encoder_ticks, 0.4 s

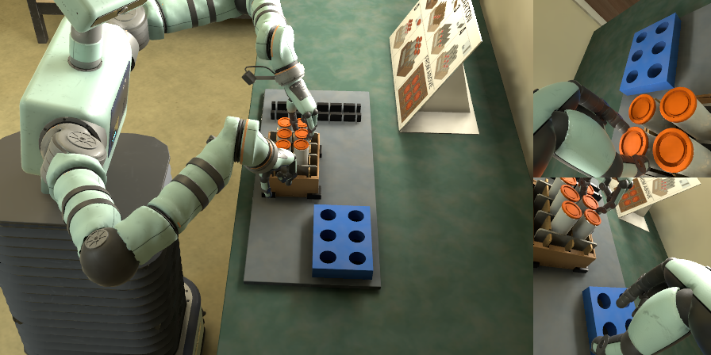R joints 78 87 -43 120 120 -77 33, 483 -215 174, 0 0 -100, 71 70 0, 23, tips 13 15 105, 12 64 105, 5 37 62. L joints 96 49 -62 107 96 -80 60, 522 -1 135, 2 0 -100, -71 70 -2, 17, tips 12 -18 105, 12 -59 105, 6 -37 55. Torso joints 172. Base. Camera 544 -1227 1146, -6 73 -68, 100 7 -2
2934,3038,1561,3411,3417,1170,2421,23,13,15,105,12,64,105,5,37,62,3144,2602,1339,3268,3140,1136,2736,17,12,-18,105,12,-59,105,6,-37,55,172,0,0,2048

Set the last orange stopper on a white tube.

2933,3039,1561,3411,3417,1170,2421,23,13,15,105,12,63,105,5,37,61,3150,2603,1341,3264,3149,1132,2734,22,12,-15,105,12,-62,105,6,-37,56,172,0,0,2048
